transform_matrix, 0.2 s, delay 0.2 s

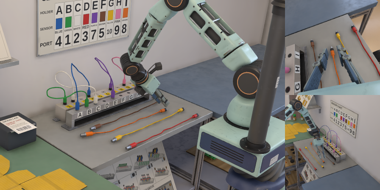R 497 -144 61, -6 -71 -70, -100 8 0, 31. Base. Camera -614 1305 855, 59 -70 -39, -74 -67 9
matrix: -0.058 -0.996 -0.061 0.497 -0.701 0.084 -0.708 -0.144 0.711 0.002 -0.703 0.061; gripper: 0.031
base: 0.000 0.000 0.000

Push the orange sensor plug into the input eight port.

matrix: -0.057 -0.996 -0.061 0.499 -0.707 0.084 -0.702 -0.147 0.705 0.003 -0.710 0.053; gripper: 0.022
